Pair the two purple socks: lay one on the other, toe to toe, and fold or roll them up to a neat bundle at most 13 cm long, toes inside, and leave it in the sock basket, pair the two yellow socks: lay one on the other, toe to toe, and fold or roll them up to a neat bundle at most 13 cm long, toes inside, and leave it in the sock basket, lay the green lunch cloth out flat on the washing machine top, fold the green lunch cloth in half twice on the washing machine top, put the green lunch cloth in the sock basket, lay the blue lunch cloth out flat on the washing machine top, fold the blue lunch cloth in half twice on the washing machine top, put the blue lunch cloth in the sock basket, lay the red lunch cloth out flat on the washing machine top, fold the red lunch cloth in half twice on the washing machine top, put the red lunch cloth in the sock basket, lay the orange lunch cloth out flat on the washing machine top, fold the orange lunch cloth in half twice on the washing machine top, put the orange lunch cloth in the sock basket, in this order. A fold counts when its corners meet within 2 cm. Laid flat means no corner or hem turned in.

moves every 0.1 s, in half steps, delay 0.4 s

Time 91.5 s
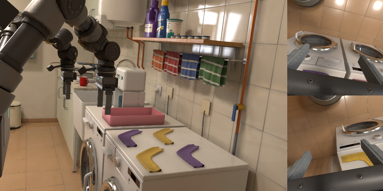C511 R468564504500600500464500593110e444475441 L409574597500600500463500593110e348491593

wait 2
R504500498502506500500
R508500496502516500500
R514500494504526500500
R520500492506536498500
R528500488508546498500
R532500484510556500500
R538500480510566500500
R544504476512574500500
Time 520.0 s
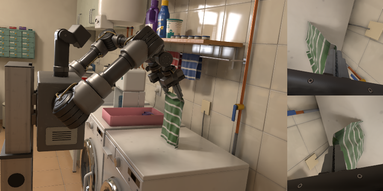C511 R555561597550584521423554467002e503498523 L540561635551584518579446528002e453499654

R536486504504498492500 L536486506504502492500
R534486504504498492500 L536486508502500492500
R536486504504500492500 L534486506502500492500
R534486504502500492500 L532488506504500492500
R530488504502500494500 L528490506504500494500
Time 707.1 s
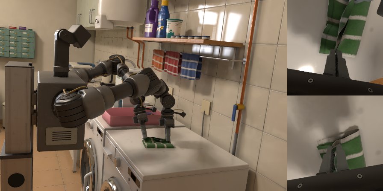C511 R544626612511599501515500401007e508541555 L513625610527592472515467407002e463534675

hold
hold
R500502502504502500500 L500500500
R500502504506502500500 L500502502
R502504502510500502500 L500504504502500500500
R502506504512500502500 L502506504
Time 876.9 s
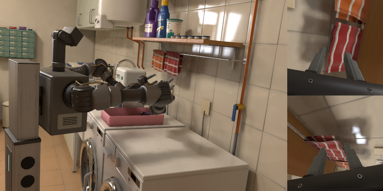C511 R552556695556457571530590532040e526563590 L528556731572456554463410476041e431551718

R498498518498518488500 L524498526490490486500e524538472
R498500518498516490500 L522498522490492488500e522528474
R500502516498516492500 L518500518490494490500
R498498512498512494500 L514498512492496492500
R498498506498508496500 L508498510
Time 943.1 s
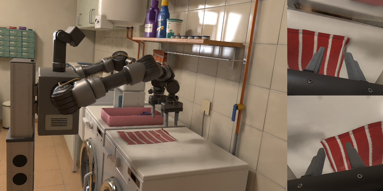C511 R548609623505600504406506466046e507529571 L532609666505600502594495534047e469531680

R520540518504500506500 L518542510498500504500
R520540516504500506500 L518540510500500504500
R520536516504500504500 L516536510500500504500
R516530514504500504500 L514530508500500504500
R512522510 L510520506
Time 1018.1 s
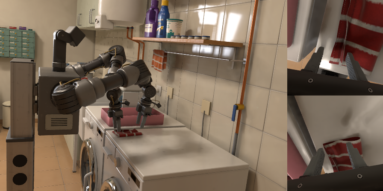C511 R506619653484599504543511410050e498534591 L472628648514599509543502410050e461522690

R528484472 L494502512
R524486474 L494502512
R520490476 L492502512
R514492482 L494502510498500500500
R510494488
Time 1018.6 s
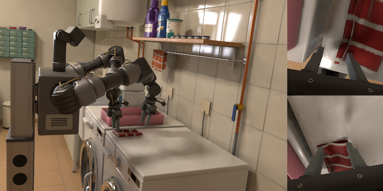C511 R513615647484599504543511410050e500531585 L470628650513599507543500410050e460523695

L498500502
hold
hold
hold
R500500498 L500498500
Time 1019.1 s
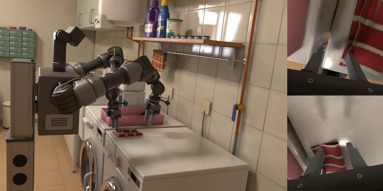C511 R517613642483599504543511410050e502529582 L469629653513599506543500410050e459523697

R502500498 L500496500
R504498496 L500492502e492484496
R506496494 L500488502e490482498
R508496492 L498486502e490484500
R508496490 L498488500e494492502
R510496490 L502488500
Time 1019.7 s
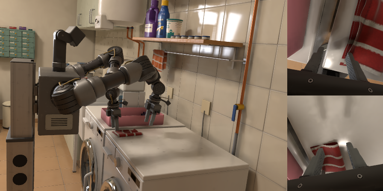C511 R517613642484599504543510410050e502529582 L469628653513599506543500410050e458523698

R512494490 L508486500500500502500
R512494490 L514482500498500504500
R510494490 L518480498498500506503
R510496490 L518482498498500506500
R510496490 L520482498498500506500
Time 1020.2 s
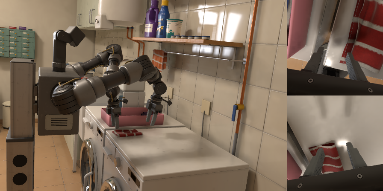C511 R520612639484599504543511410050e502528580 L470625653512599506543500410050e456519698

R508496490 L522484498496500506500
R506496492 L520484498496500506500
R504498496 L514488498
R504500498 L510492498498500502500
hold
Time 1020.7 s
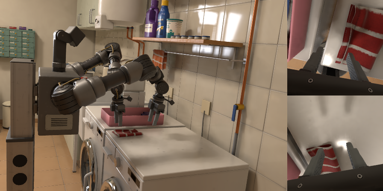C511 R522611637484599504543511410050e503528579 L474620653508600504543500410053e454518699

hold
hold
L498502496500496500496
L496504492500490500493
L492508486498484498500
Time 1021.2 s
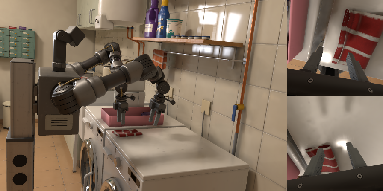C511 R523611636484599504543511410050e503527578 L477618652505600502543500410053e453517700

L488512480498480496496
L486516478496474496500
L486518476496472496496
L486520476496472496500
L488520478496476496496
L490518482498482496500
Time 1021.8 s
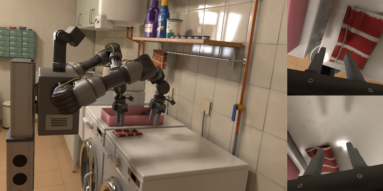C511 R523611636484599504543510410050e503527578 L475620649506600502554498416042e456519698

L494516488498488498500
L496514494500494498500
L498516498
L498516500500500500500e506508496
L500514500e504508498
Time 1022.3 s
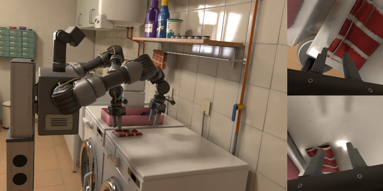C511 R523611636484599504543510410050e503527578 L472625644510600500570493429034e460522694

L502510500e504506498
L500508500
hold
L498502500500500500496
hold
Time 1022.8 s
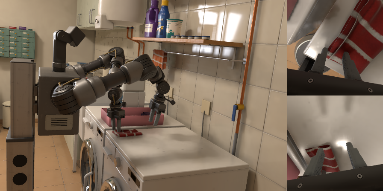C511 R523611636484599504543510410050e503528578 L472629644510600500571493430034e461525693

L498500502500500500492
L498500502498500498500
L498500504
L496500504498500498500
L496500504498500498496
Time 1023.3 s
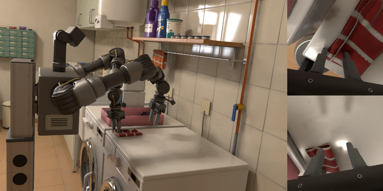C511 R523611636484599504543510410050e503527578 L472630644510599500571493430028e461525693

hold
hold
L498498500
hold
hold
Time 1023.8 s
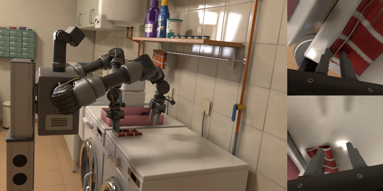C511 R523611636484599504543510410050e503527578 L471630644512599499571491430022e461526695

L500500500
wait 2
L500498500500500500503
L500496500500500500504
L498494500
L498492500
L498490502
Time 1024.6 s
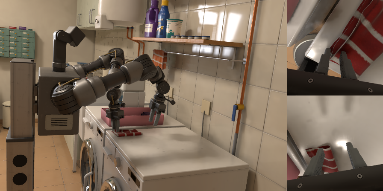C511 R523611636484599504543510410050e503527578 L471630645512599498571490430022e460525696

L500490502502500502506
L502490504502502502500
L504488504502506502504
L508486508502512504500
L512484512504516504505
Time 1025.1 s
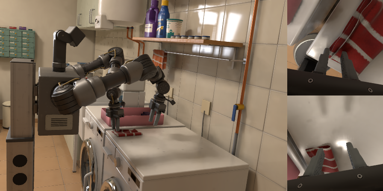C511 R523611636484599504543510410050e503527578 L470628645511599499571491430032e459524696

L516484514504520504500
L518484514504522506504
L518484514502524506500
L518484516502524504504
L516486514502522504500
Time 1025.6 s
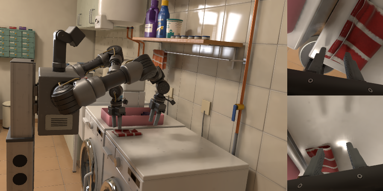C511 R523611636484599504543510410050e503527578 L473624647508600500563495423041e457521698

L514488512502518504504
L512490508502514502500
L508494506502508502500e496490496
L504498504
L502498502500502500500
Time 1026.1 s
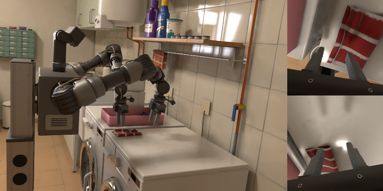C511 R523611636484599504543510410050e503527578 L477620651504600501547499412053e455520700

hold
hold
hold
L496504496498500500496
L492506494496500500493
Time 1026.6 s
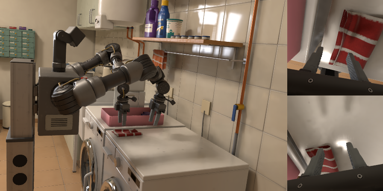C511 R523611636484599504543510410050e503528578 L479620652503600501543500410053e455518699

L486510490494500498500
L482512488492500498489
L480514486490500498500
L478516484488500498496
L478518484488500498500
L480518486490500498496
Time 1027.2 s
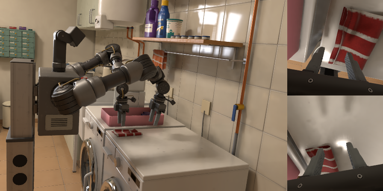C511 R523611636484599504543510410050e503528578 L477621650504600498543497410042e454520701

L484516488492500498500
L488512490494500498497
L492510494
L496508496500500500496
L498508498
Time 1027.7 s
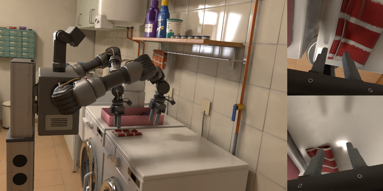C511 R523611636484599504543510410050e503528578 L472625647506599489543488411034e454526706

L500508498500500500497
hold
L500504500500500500495
L500502500498500500500
L500502498496500498494
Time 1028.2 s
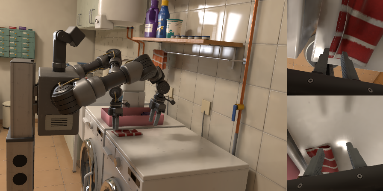C511 R523611636484599504543511410050e503528578 L470628645506599488543486411024e455528706

L500500498492500496500
L500500498490500494496
L500500498488500494500
L500500498490500496497
L502498496492500496500
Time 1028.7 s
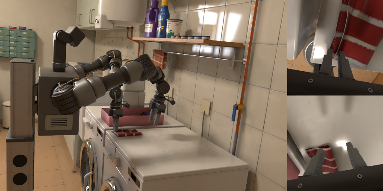C511 R523611636484599504543511410050e503528578 L470629645507599486543484411013e455529708

L502498494494500496500
L502500496494500498500
L500500498
hold
hold
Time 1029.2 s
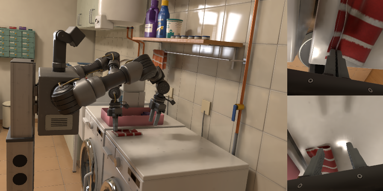C511 R523611636484599504543510410050e503528578 L471629645511597477542475413002e452532714

hold
hold
hold
L500500500498500498500
L498500500
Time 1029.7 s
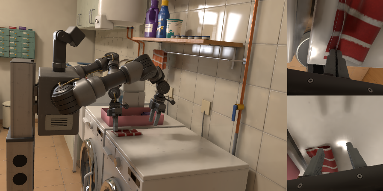C511 R523611636484599504543511410050e503528578 L471629644512596475542473413002e451533715

L496500502498500498500
L496498504496500498500e490500510
L496498506494500498500e484500518
L494498508494500498500e482504522
L494500508496500498500
L494500506496500498500
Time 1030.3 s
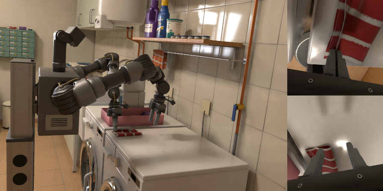C511 R523611636484599504543510410050e503528578 L470629644513596474542471414002e451534716

L496500502496500498500
L498500502
hold
hold
hold
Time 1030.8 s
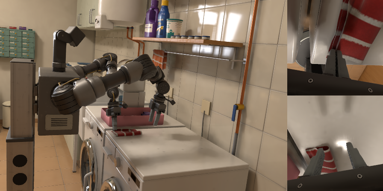C511 R523611636484599504543510410050e503527578 L469628646514594470541467415002e447535721

L498500502502500500507
L496500504504500502513
L496498506508500504500
L496498508510500504507
L496500510510500506500
L496500508510500506507
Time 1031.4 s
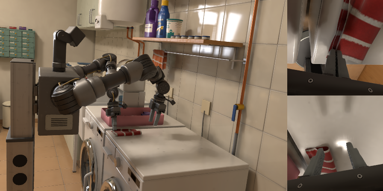C511 R523611636484599504543510410050e503527578 L469628647515594470541467415014e446535721

L498496508510500506500
L500490506510500504507
L502486506510500504500
L506482506510500504503
L510482506510500504500
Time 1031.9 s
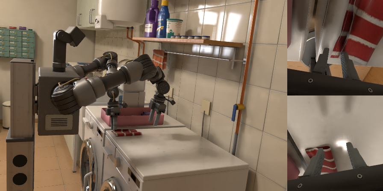C511 R523611636484599504543510410050e503527578 L468628649511597478542475413029e449531716

L512484506510500504504
L518486506512500504500
L524486506512500504503
L528486506512500504500
L528486506512500502504
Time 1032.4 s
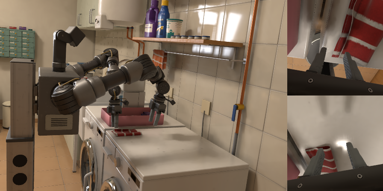C511 R523611636484599504543510410050e503527578 L469624650507599486543485411043e450525711

L526488506512500502500
L522490504510500502503
L516492504508500502500
L512496502
L506498502502500500500
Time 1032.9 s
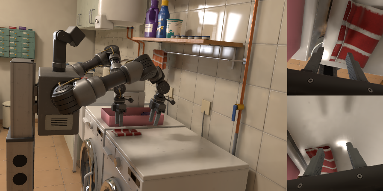C511 R523611636484599504543510410050e503527578 L475621652504600496543494410050e453521705

hold
hold
hold
R500498496500502500500 L498500492502500500500
R498498492500504500500 L496500486504500502500
